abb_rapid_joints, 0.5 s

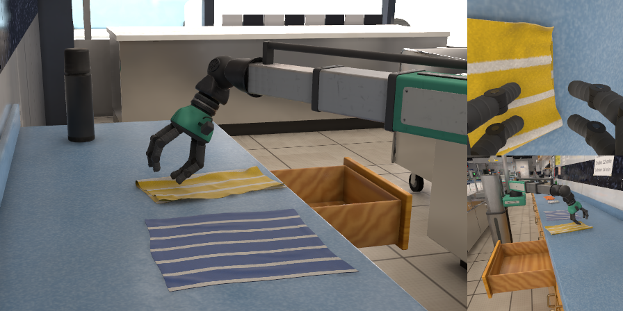R joints 61 143 157 31 -79 -73, 555 -667 792, 54 8 -84, 83 12 54, 43, tips 18 -30 147, 18 30 147, -18 30 147, -18 -30 147. Torso joints 668. Camera 765 644 1184, -26 -93 -26, -96 26 1
MoveAbsJ [61.5,143.3,157.2,31.3,-79.0,-72.9], vmax, fine, tool0;
g_MoveTo 43.5;
Set_thumb [18.2,-30.0,146.8];
Set_index [18.4,29.5,147.1];
Set_middle [-18.4,29.8,146.8];
Set_ring [-18.4,-29.7,146.8];
Set_torso [668.4];

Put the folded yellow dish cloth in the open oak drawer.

MoveAbsJ [58.7,152.4,166.2,20.3,-81.5,-68.6], vmax, fine, tool0;
g_MoveTo 43.6;
Set_index [18.4,29.6,147.0];
Set_middle [-18.4,29.9,146.7];
Set_ring [-18.4,-30.1,146.7];
